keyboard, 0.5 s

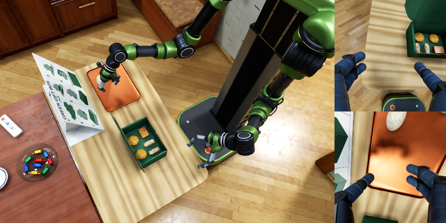R -230 1209 776, -8 100 4, 66 2 75, 59, tips 0 -39 145, 12 37 146, -12 37 146. L 204 1115 370, -59 76 -26, -47 -6 88, 89, tips 0 54 146, 12 -53 147, -12 -52 147. Base. Camera 1319, 6 88 46, 100 -7 0

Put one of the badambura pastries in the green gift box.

R> a64 f15 w78 k1 e23 l1 z6 thumb 0 -1 -1 index 0 1 -1 middle 0 1 -1
